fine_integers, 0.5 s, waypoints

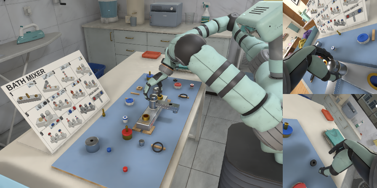R 541 -371 111, 0 0 -100, 31 -95 0, 33, tips 12 8 104, 12 70 106, 5 37 62. L 548 -3 111, 1 0 -100, -60 -80 0, 45, tips 13 -11 104, 20 -69 105, 5 -69 105. Base. Camera 265 759 587, 36 -79 -50, -92 -40 -3
54073,-37120,11083,-31027,-4918,-27,3251,1216,849,10417,1223,7045,10572,543,3673,6207,54826,-340,11072,-29767,10011,-115,4545,1277,-1053,10421,2012,-6860,10541,517,-6855,10526,0,0,0

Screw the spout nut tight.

54069,-37132,11080,-31034,-4923,-25,3279,1231,877,10413,1226,7064,10572,546,3681,6129,54793,-358,11065,-29741,10049,-76,3549,1277,-1574,10421,2011,-6330,10542,517,-6325,10527,6,-4,-1
